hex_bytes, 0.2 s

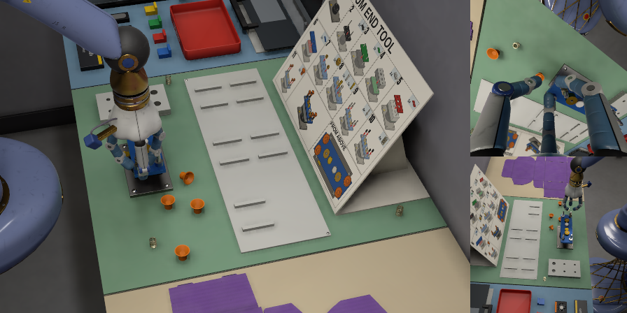R -172 972 1005, 0 100 0, -28 0 96, 25, tips 0 -21 147, 17 10 146, -17 10 147. Base. Camera 1092, 0 69 73, 100 0 0

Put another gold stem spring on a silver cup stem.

81F64D8F4800800800D2F800800800800800800800800800800800800
